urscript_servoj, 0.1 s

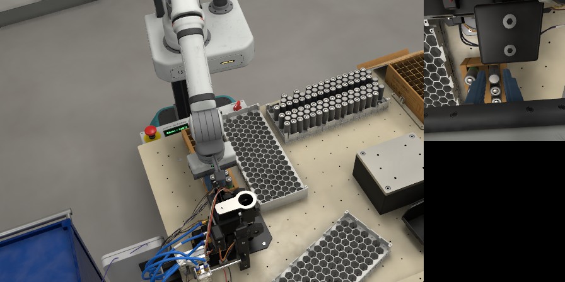R joints 3 45 77 0 58 -11, 704 -37 67, 0 0 -100, 14 -99 0, 26. Torso joints 430. Camera 1484 -107 1144, -65 6 -76, 21 97 -9
servoj([0.0571, 0.7912, 1.3366, -0.0010, 1.0161, -0.1980])
rq_move(195)
set_torso([0.430])

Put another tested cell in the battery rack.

servoj([0.0570, 0.7912, 1.3347, -0.0011, 1.0184, -0.1980])
rq_move(255)
